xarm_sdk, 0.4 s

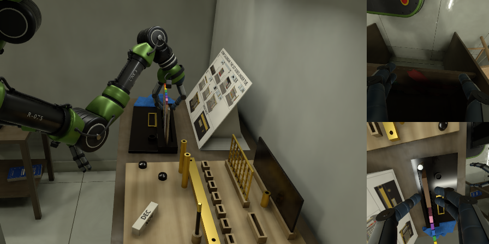R 528 209 954, -5 6 -100, -99 11 6, 26, tips 0 -22 145, 12 21 147, -12 21 147. L 232 296 682, 48 0 -88, 0 100 -1, 126, tips 0 72 146, 12 -71 147, -12 -71 147. Base. Camera 410 -759 1423, 16 86 -48, 99 -14 7
right.set_servo_cartesian([527.9, 209.1, 953.9, 176.8, 3.2, -96.3])
right.set_gripper_position(177)
right.move_thumb(0.0, -22.4, 145.3)
right.move_index(11.5, 21.0, 146.7)
right.move_middle(-11.5, 21.0, 146.6)
left.set_servo_cartesian([231.7, 295.6, 681.7, -179.6, 28.6, -179.6])
left.set_gripper_position(847)
left.move_thumb(0.0, 71.9, 145.5)
left.move_index(11.5, -71.0, 146.7)
left.move_middle(-11.5, -70.7, 146.5)
base.move(0.0, 0.0, 0.0)

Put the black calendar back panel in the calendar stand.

right.set_servo_cartesian([591.3, 154.1, 999.6, 176.2, 1.2, -93.9])
right.set_gripper_position(180)
right.move_index(11.5, 20.7, 146.6)
right.move_middle(-11.5, 21.1, 146.6)
left.set_servo_cartesian([231.5, 295.6, 681.8, -179.7, 28.6, -179.6])
left.set_gripper_position(845)
left.move_thumb(0.0, 71.8, 145.1)
left.move_index(11.5, -70.3, 146.9)
left.move_middle(-11.5, -70.5, 147.0)
base.move(0.0, -0.2, 0.0)
